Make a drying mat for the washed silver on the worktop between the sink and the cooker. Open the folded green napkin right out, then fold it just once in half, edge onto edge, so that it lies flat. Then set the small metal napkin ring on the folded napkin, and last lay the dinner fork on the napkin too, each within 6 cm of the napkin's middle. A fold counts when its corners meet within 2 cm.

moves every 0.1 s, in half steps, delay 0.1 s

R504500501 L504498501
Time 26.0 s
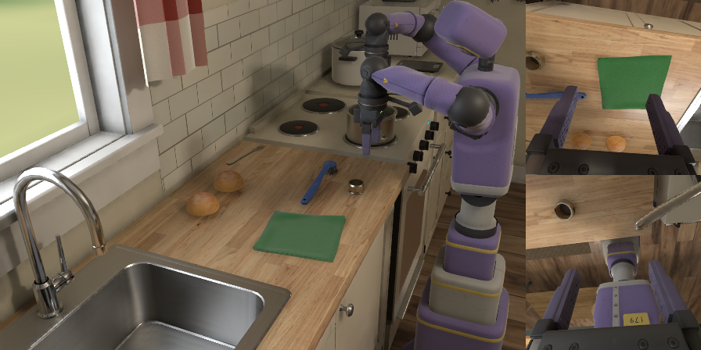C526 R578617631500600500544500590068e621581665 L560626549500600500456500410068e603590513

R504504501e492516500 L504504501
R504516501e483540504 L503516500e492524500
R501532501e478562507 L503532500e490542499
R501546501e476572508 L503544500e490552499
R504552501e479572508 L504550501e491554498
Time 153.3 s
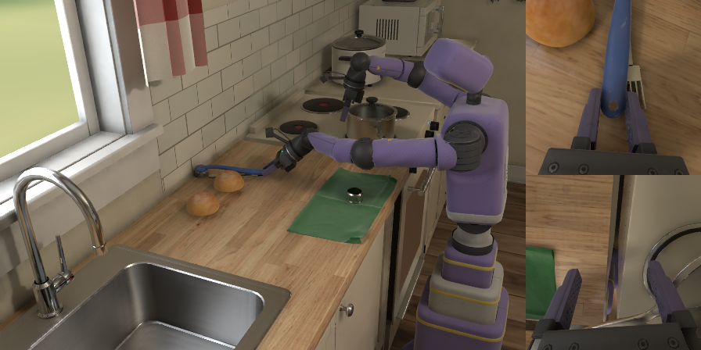C526 R561652672475597506524500597066e625622684 L494680632422562512515500599023e566645581

hold
hold
L503498494499498501500
L501500490499496501500
L507500490501496501500
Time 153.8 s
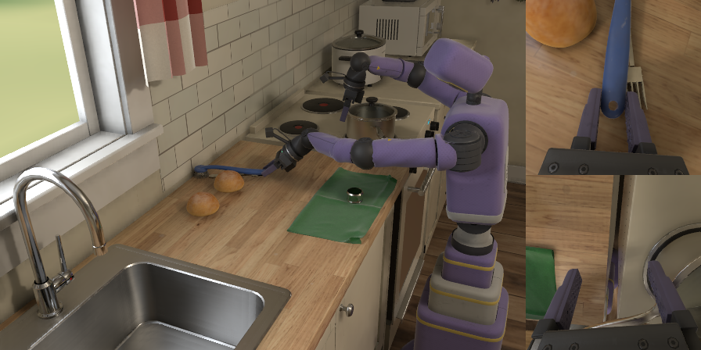C526 R561652672475597506524500597066e625622684 L494680631422561510513500599023e566645582

L514500494
L522498496
L531498496
L542498498
L550498499
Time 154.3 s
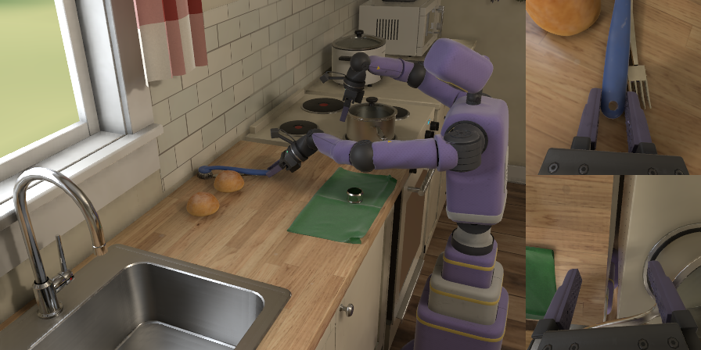C526 R561652672475597506524500597066e625622684 L500680631421561510512500599023e564645576

L555500499e496494486
L559500500
L559500500
L555500499
L547500499
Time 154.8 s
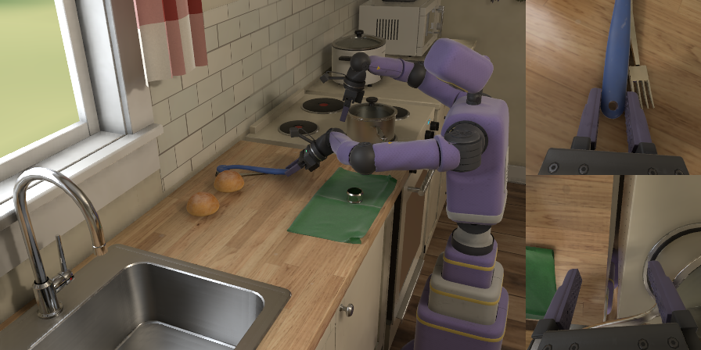C526 R561652672475597506524500597066e625622684 L513680631421561510512499599023e564644572

L537500498
L523500499
L508500500499500499500
hold
hold
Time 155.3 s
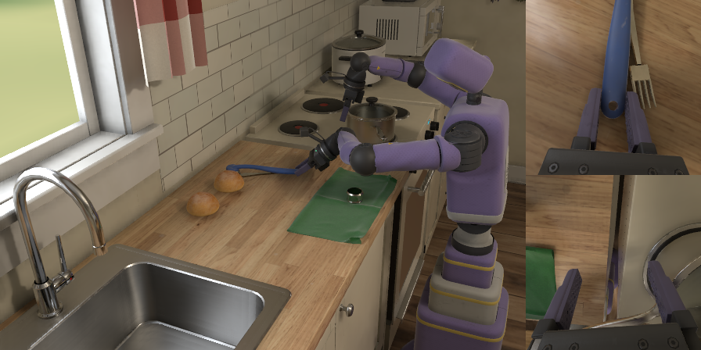C526 R561652672475597506524500597066e625622684 L519680631421561510512500599023e564644571

hold
hold
L501498499
L500498500
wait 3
L512498495500502500500
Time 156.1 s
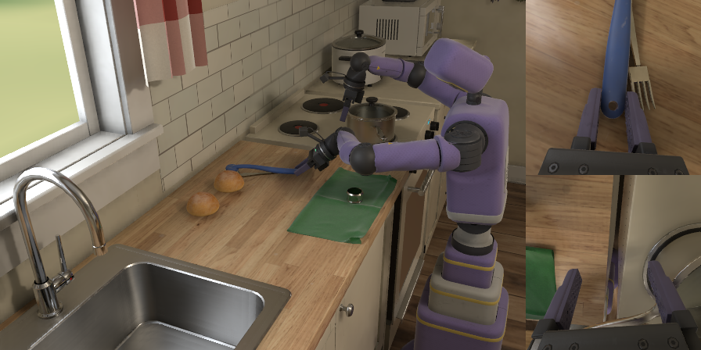C526 R561652672475597506524500597066e625622684 L519680632422561510513500599023e564644571

L526498492500504500500
L539498489500506500500
L549498488500508500500
L553500486500510500500
L552500487499510499500
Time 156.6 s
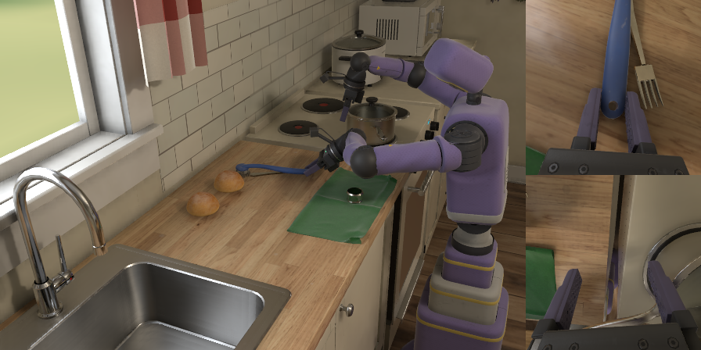C526 R562652672475597506524500597066e625622684 L530680629422561515519500598023e563644566

L546500491500508497500
L541500491500506497500
L531500493500504500500
L522500496500504500500
hold
